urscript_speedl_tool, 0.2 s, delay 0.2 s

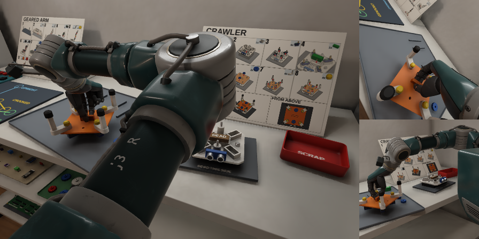R -274 313 532, 0 100 0, -8 0 100, 5, tips 15 38 124, 23 57 125, 6 57 125, -10 35 64, -21 39 56. Camera 377, -1 53 85, 100 1 0

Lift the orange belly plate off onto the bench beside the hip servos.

speedl(in_tool([0.001, -0.001, 0.023, 0.01, 0.00, -0.04]), a=5)
rq_move(255)
set_thumb([0.000, 0.000, 0.000])
set_index([0.000, 0.000, 0.000])
set_middle([0.000, 0.000, 0.000])
set_ring([0.000, 0.000, 0.000])
set_little([0.000, 0.000, 0.000])
